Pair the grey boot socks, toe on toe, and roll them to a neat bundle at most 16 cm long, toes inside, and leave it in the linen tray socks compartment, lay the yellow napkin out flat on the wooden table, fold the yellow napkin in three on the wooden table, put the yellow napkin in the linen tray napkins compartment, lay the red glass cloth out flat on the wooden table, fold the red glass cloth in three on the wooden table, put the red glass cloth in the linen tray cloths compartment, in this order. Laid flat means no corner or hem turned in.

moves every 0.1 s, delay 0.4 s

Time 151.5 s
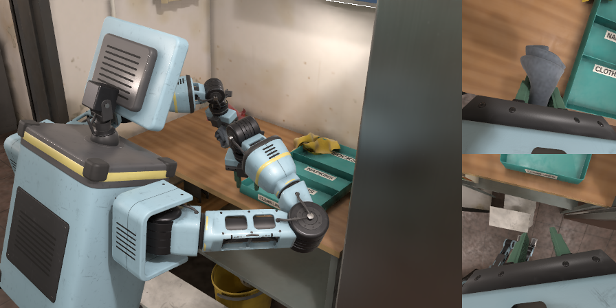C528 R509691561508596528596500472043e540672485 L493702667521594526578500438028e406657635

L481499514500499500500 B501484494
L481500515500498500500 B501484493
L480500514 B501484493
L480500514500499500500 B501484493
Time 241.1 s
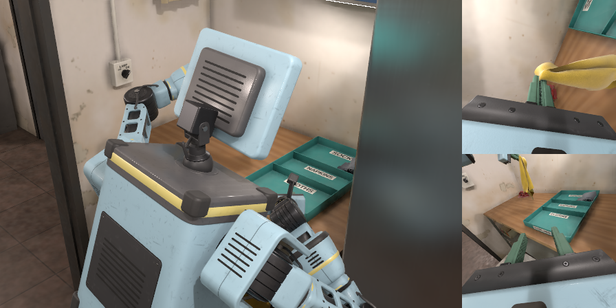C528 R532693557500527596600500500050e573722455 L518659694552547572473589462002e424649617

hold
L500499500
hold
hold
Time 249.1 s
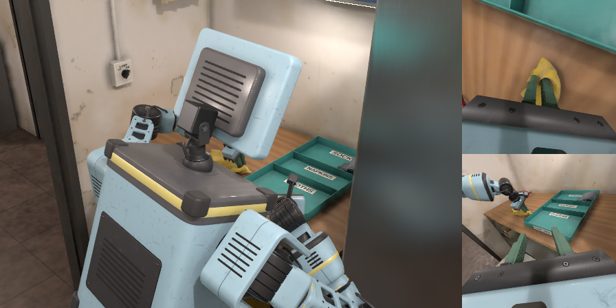C528 R532693557500527596600500500050e572723455 L506734668523592531446539425011e425665619

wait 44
L500499500500500500510
hold
L500499500500500500515
L500499500
L500497500500500500509
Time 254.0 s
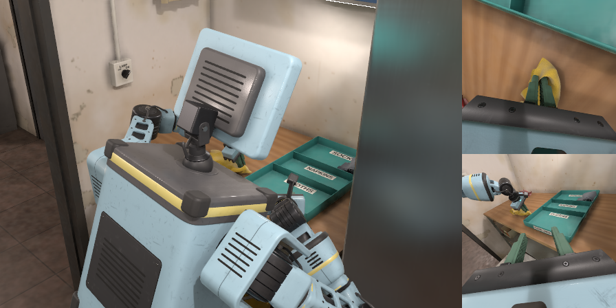C528 R532693557500527596600500500050e572723455 L506734668523592531446539425007e425665619

L498486499
L495471498
L492465498500497499500
L491469498499493498500
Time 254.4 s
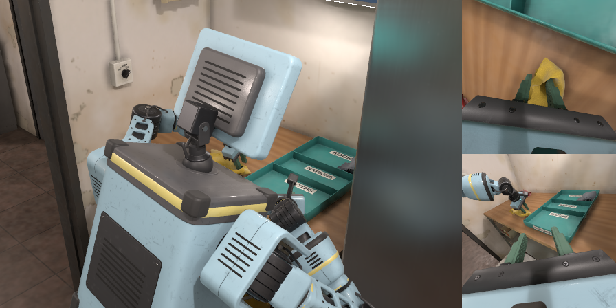C528 R532693557500527596600500500050e572723455 L506733668523592531446539425036e425665619

L490477501498489497500
L490483503498486495503
L489488504498484495500
L488489506498483495492
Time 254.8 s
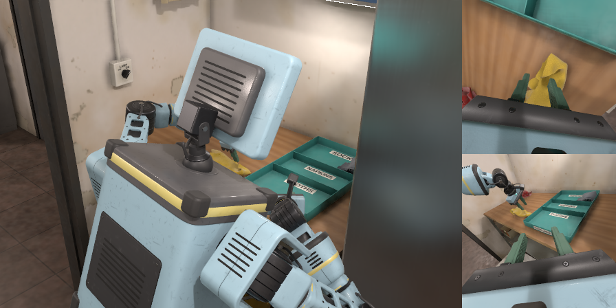C528 R532693557500526596600500500050e572723455 L504723667523592532448540424038e422662619

L487491507497484494500
L487492508497484494496
L486493509498483495500
L485494509498483495497
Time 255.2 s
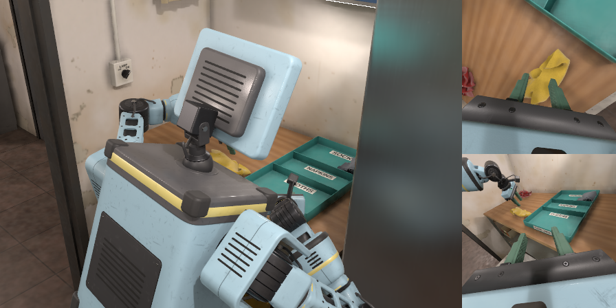C528 R532693557500527596600500500050e572723455 L499714668522591534470540413040e417659618

L485494510498484494500
L485494511498484494496
L485495511498484495500e493497498
L485495510498484495500
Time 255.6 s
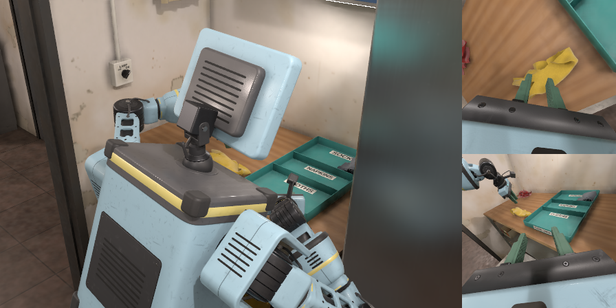C528 R532693557500527596600500500050e572723455 L493711672521591537497538408026e413659617

L485495510498483494500
L486496509497483494495
L486495508498484494500
L486494508499484495497
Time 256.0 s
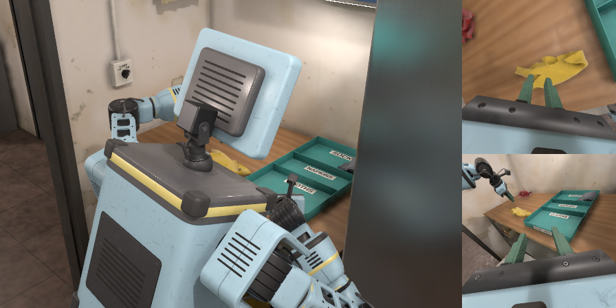C528 R532693557500527596600500500050e572723455 L486708676520590539522534409022e409659617

L486494508499484494500
L487494508499484494497
L486495508499484494500
L486495509499483494500
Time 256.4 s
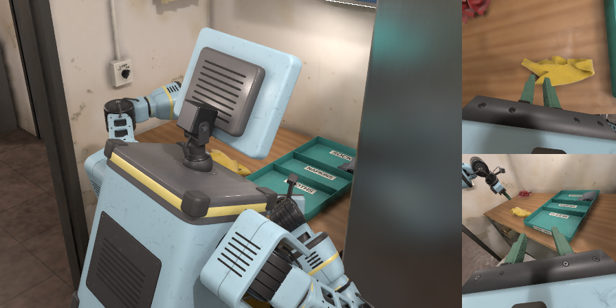C528 R532693557500527596600500500050e572722455 L480706680518590541548528417014e406659616

L486495509499483494500
L486495509499484494497
L486495509499484494500
L486495509499484494500
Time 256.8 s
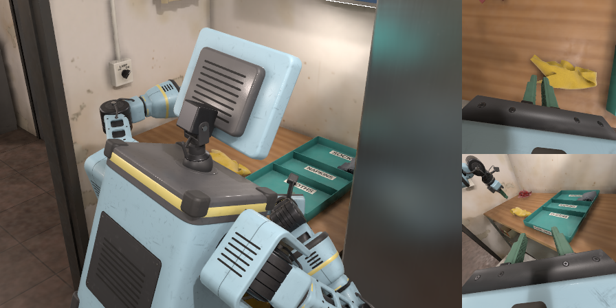C528 R532693557500527596600500500050e572722455 L474703684516589543569522431011e403659615

L485496509499484494500
L485497509499484494494
L486497508499484494500
L488497507499486495500e497496499
